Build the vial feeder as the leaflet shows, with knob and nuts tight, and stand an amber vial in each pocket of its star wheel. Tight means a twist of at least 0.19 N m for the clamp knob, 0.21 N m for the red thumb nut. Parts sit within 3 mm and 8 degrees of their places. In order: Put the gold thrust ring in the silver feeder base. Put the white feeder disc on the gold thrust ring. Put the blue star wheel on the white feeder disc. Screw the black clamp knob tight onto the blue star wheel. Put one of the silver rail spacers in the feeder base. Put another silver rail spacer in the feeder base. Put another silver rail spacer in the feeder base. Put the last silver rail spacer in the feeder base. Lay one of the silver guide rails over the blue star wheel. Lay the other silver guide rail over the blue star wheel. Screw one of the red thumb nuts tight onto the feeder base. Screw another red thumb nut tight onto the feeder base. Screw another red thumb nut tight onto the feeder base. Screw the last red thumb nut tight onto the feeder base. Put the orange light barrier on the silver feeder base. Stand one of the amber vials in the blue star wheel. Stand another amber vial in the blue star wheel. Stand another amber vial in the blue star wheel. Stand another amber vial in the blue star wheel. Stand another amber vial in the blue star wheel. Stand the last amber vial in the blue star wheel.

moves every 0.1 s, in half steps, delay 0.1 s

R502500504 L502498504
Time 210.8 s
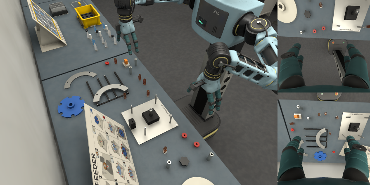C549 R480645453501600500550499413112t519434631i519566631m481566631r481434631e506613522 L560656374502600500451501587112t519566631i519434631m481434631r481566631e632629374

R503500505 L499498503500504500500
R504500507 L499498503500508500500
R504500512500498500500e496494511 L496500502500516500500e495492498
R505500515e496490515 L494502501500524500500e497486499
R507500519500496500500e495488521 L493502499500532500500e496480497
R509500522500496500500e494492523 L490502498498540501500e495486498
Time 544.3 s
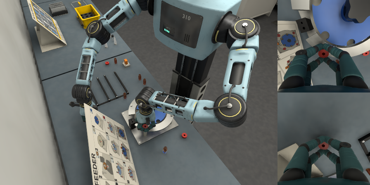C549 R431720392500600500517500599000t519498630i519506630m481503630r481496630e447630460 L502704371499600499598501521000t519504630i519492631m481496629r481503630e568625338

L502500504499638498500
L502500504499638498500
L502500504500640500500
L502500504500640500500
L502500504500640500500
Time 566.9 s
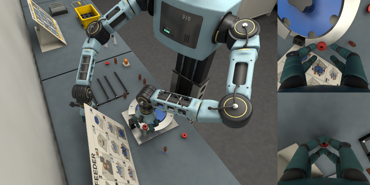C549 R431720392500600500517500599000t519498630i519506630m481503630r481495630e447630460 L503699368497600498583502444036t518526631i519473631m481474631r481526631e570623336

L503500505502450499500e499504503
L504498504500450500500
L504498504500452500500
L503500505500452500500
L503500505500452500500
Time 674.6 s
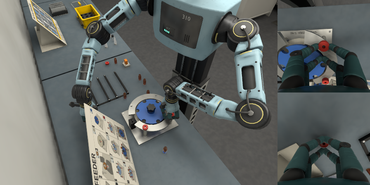C549 R431720392500600500517500599000t519498630i519506631m481503630r481495630e447630460 L532705386498600500541501409021t519519630i519481631m481490629r481501628e587628336

L500500509499554498500
L503498510500554500500
L503498510500554500500
L503498510500554500500
L505498509500554500500
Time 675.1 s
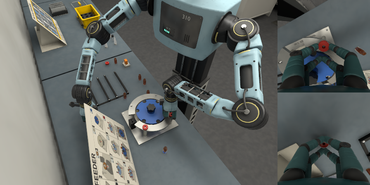C549 R431720392500600500517500599000t519498630i519506631m481503630r481495630e447630460 L532705387499600501501501400021t519518630i519481631m481490629r481501628e583627336

L505498509500554500500
L505498509500554500500
L505498509500554500500
L505498509500554500500
L506498508500554500500
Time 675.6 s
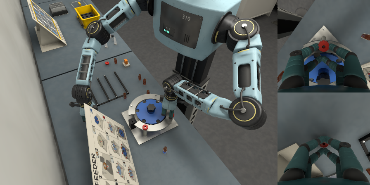C549 R431720392500600500517500599000t519498630i519506631m481503630r481495630e447630460 L532705389499600501465501406021t519519630i519481631m481490629r481501628e581625335

L509498509500554500500e482482496
L508498507500546500500
L507496505500534500500
L506498504499524498500
L504496504500520500500
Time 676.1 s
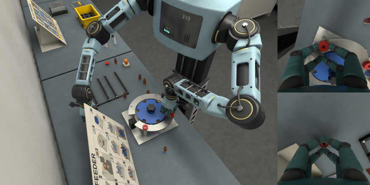C549 R431720392500600500517500599000t519498630i519506631m481503630r481495630e447630460 L532705390499600502438501421021t519519630i519481631m481490629r481501628e578623335

L504496504500520500500
L504496504500520500500
L504498504500520500500
L504498504500518500500
L504498504500518500500
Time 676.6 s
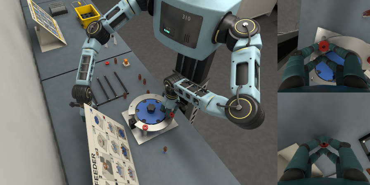C549 R431720392500600500517500599000t519498630i519506631m481503630r481495630e447630460 L533704391500600502427501432021t519519630i519481631m481490629r481501628e577622334

L504498504500518500500
L506498504498518501500
L501500502500498500500
hold
Li501523490
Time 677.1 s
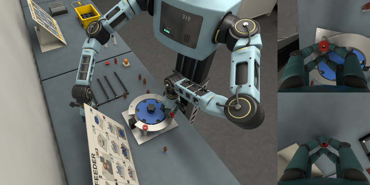C549 R431720392500600500517500599000t519498630i519506631m481503630r481495630e447630460 L533704391500600502421501439021t519519630i519481631m481490629r481501628e576621334

Li501523490
Li501523490
Lt499485494i501526488m500519490r500483489
Lt499478490i501535480m500528482r500474481
Li501536479m500529482r500473480
Lt499477490i501536479
Li501536479m500529481
Li502536479
Li502536479
Li502536479
Li502536479
L503498501500502500500i502536479
L504498503500510500500i502536479
L504498504500520500500i502536479
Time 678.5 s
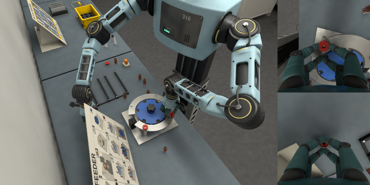C549 R432720392500600500517500599000t519498630i519506631m481503630r481495630e447630460 L533705391500600502423501436020t519518630i519482631m481491629r481500628e576622334

L504498504500520500500i502536479
L504498503i502536479
Li502536479
Li502536479
Li502536479
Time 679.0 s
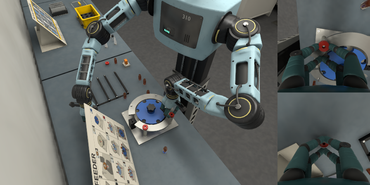C549 R431720392500600500517500599000t519498630i519506631m481503630r481495630e447630460 L533705391500600502418501443020t519518630i519482631m481491629r481500628e576621334

Li502536479
L501498502498502501500i502536479
L504498503498510501500i502536479
L504498504498520501500i502536478
L504498504500520500500i502536478
Li502536479
Li502536479
Li502536479
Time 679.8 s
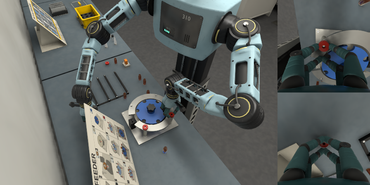C549 R431720392500600500517500599000t519498630i519506631m481503630r481495630e447630460 L534705391500600502414501450020t519519630i519482631m481491629r481500628e575620334

Li502536479
Li502536479
Li502536479
L504498503500510500500i502536479
L506498504500520500500i502536479
L506498504500520500500i502536479
Li502536479
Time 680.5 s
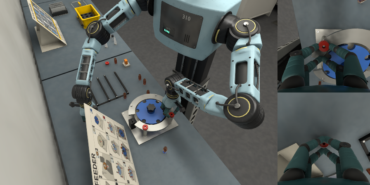C549 R431720392500600500517500599000t519498630i519506631m481503630r481495630e447630460 L534705391500600502412501453020t519519630i519482631m481491629r481500628e575620334

Li502536479
Li502536479
Li502536479
Li502536479
L503498501498504501500i502536479
L504498503498512501500i502536479
L504498503500520500500i502536479
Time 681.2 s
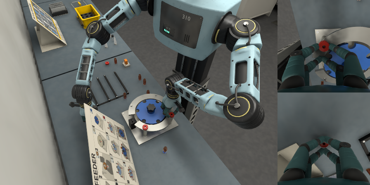C549 R431720392500600500517500599000t519498630i519506631m481503630r481495630e447630460 L534705392500600502409501458020t519519630i519482631m481491629r481500628e575620334

L504498503500520500500i502536479
Li502536479
L503498501i502536479
Li502536479
Li502536479
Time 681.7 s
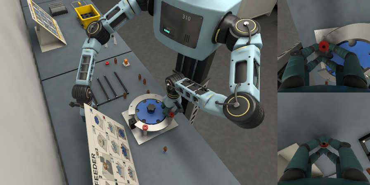C549 R432720392500600500517500599000t519498630i519506631m481503630r481495630e447630460 L534705392500600502406501466020t519519630i519482631m481491629r481500628e574619334

Li502536479
Lt499481492i502530484m500524486r500478485
Rt500501499i500494497m500496497r500505497 Lt500493498i501512496m500510496r500491495
Rt500488501i500508500m500509500r500492500 Lt500501500i500499500m500499500r500501500
Rt500480501i500518501m500520501r500481501 Lt500503500i500497500m500497500r500503500
Rt500480501i500519501m500520501r500481501 Lt500505500i500495500m500495500r500505500
Rr500485501 Lt499511500i500490500m500486501r500521502
Lm500486502r500522503
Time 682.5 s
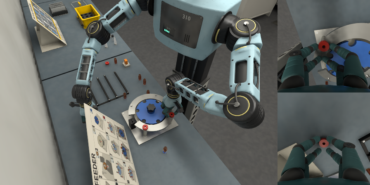C549 R431720392500600500517500599021t519481631i519518631m481518631r481482631e447630460 L534704392500600502406501467027t520522630i519478631m481488629r481504628e574619334

Lt499503500i500495500m500488501r500520502
Lt500499501i500499500
Lm500496500r500506500
hold
L501498502
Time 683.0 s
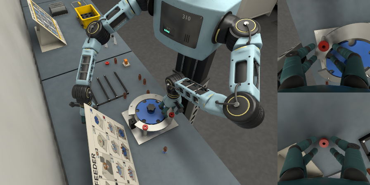C549 R431720392500600500517500599033t519475631i519525631m481525631r481475631e447630460 L534704392500600502405501467041t519528631i519471631m481473631r481527631e574619334

L501496502
L501484502
L501472502
L501460502
L502456504
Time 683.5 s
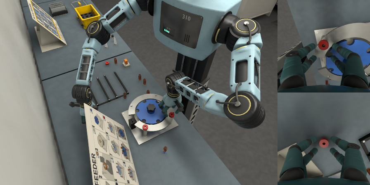C549 R431720392500600500517500599034t519475631i519525631m481525631r481475631e447630460 L534702392500600502405501467040t519528631i519471631m481472631r481528631e574618333

L502464504
hold
hold
hold
hold
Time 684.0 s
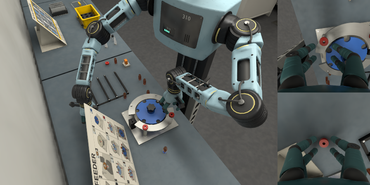C549 R431720392500600500517500599034t519475631i519525631m481525631r481475631e447630460 L534697392500600502405501467040t519528631i519471631m481472631r481528631e575615333

hold
hold
R503498501
R504498500
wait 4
R499502503
R500506504
R500510504
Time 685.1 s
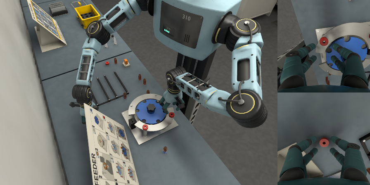C549 R432720392499600500517500599034t519475631i519525631m481525631r481475631e447630460 L534697392500600502405501467040t519528631i519471631m481472631r481528631e575615333

R502510504
R502510504
R502508504
R501506502
R503504501
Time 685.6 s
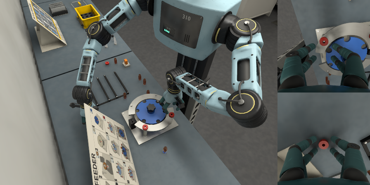C549 R432722392500600500517500599034t519475631i519525631m481525631r481475631e448631459 L534697392500600502405501467040t519528631i519471631m481472631r481528631e575615333

hold
hold
hold
Rt500506500i500494500m500496500r500505500
Rm500495500r500506500
Rt500506500i500494500
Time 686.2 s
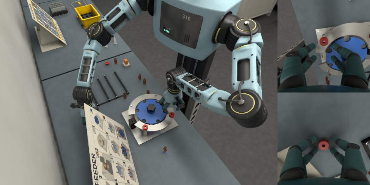C549 R432723392500600500517500599032t519476631i519524631m481524631r481476631e448631459 L534697392500600502405501467040t519528631i519471631m481472631r481528631e575615333

Rt500506500i500494500m500495501r500506500
Rt500506500i500494500m500495500r500506500
Rt500506500i500494500m500495500r500506500
Rt500506500i500494500m500494500r500506500
Rt500506500i500494500m500495500r500506500
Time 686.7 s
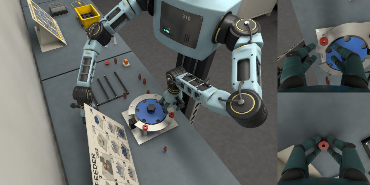C549 R432723392500600500517500599013t519486632i519515631m481517631r481484631e448631459 L534697392500600502405501467040t519528631i519471631m481472631r481528631e575615333

Rt500506500i500494500m500495500r500506500
Rt500506500i500494500m500495500r500506500
Ri500494500m500495500r500503500
Rt500502499i500497499m500497499r500504499
Rt500505497i500492496m500493496r500508496
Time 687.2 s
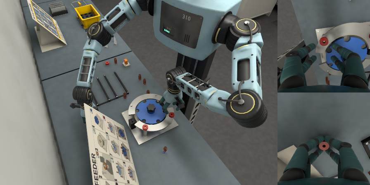C549 R432723392499600500517500599000t519494632i519509632m481512632r481490632e448631459 L534697392500600502405501467040t519528631i519471631m481472631r481528631e575615333

Rt500508495i500488493m500488494r500513493
Ri500487493m500488494r500513493
Rt500508496m500490495r500512494
Ri500487494m500491496
hold
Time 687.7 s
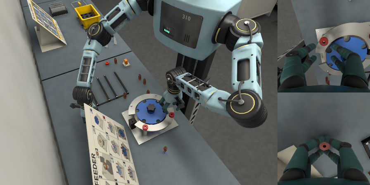C549 R432723392500600500517500599000t519496630i519507631m481507629r481494630e448631459 L534697392500600502405501467040t519528631i519471631m481472631r481528631e575615333

hold
hold
R503494501
R503490501
R503484501
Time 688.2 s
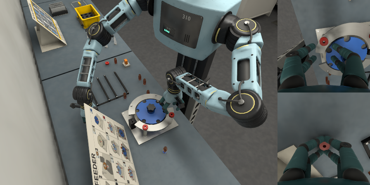C549 R432723392500600500517500599000t519496630i519507631m481506629r481494630e448631459 L534697392500600502405501467040t519528631i519471631m481472631r481528631e575615333

R501482502
R501484502
hold
hold
hold
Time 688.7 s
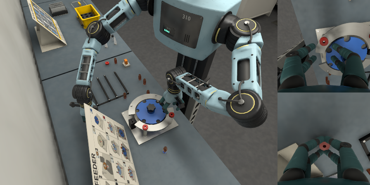C549 R432720392499600500517500599000t519496630i519507631m481506629r481494630e447630460 L534697392500600502405501467040t519528631i519471631m481472631r481528631e575615333

hold
R504486504500498500500 L502498499500494500500
R509470509500494500500 L502496495500488500500
R517444516500488500500 L504494489500480500500
R524426521500482500500 L504492485500472500500
R533418530501476502500 L503490480499464498500
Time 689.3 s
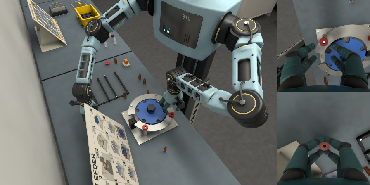C549 R433717393499600500514500599000t519496630i519507631m481506629r481494630e445628462 L534696391500600502407501463040t519528631i519471631m481472631r481528631e576615332

R541418533503472501500 L503490476497456499500
R551436535502464499500 L504488473497454499500
R556456535502460499500 L506488472498452501500
R561472532502456499500 L506488472500452500500
R561480527502454499500 L504488473500450500500
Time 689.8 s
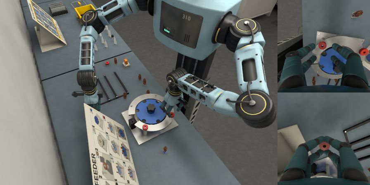C549 R440703399498600500494500600000t519496630i519507631m481506629r481494630e440622472 L535694386500600502421501439040t519528631i519471631m481472631r481528631e582614331

R562482525502452499500 L504488473500450500500
R561484527501452497500 L504488473498452501500
R561486527501454497500 L504488473498452501500
R561486527502454499500 L504490473497452499500
R560486526502454499500 L503492474499452498500
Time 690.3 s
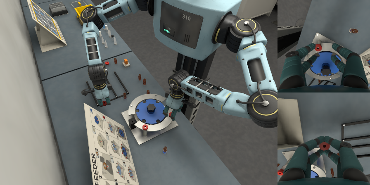C549 R452699404498600500464500593000t519496630i519507631m481506629r481495630e439620477 L536692381499600502446501416040t519528631i519471631m481472631r481528631e588613331

R557488525502454499500 L500496473500452500500
R548490520502454499500 L498498474500452500500
R539494516500454500500 L495500473500450500500
R531496509500454500500 L495502476500450500500e509496500
R525498505499452498500 L495502478500450500500
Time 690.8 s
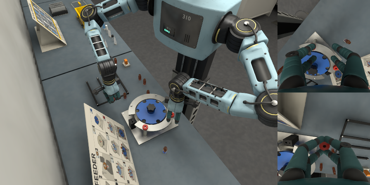C549 R462697409498600500437499577000t519496630i519507631m481506629r481495630e439620478 L536691376499600501476501403040t519528631i519471631m481472631r481528631e593613331

R523498502499452498500 L494502479498452501500
R524498499499454498500 L494502479498452501500
R524498499500454500500 L494502479498452501500
R523500497500454500500 L495502478500452500500
R521500498500454500500 L496504475500452500500
